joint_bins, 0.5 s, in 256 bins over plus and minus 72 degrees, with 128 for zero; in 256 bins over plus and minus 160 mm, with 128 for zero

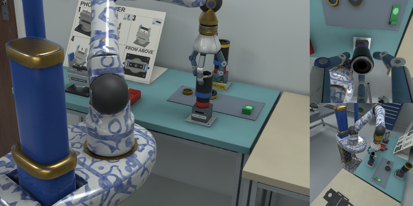R joints 121 -46 85 110 46 80 49, 443 -41 1017, -1 0 -100, -14 -99 1, 64, tips 0 -39 146, 35 20 147, -34 20 147. Torso joints 505. Base. Camera -692 -869 1619, 65 61 -45, 69 -73 2

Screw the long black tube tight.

128 153 147 128 105 111 35 115 128 128 128 128 128 128 128 128 128 129 128 128 128
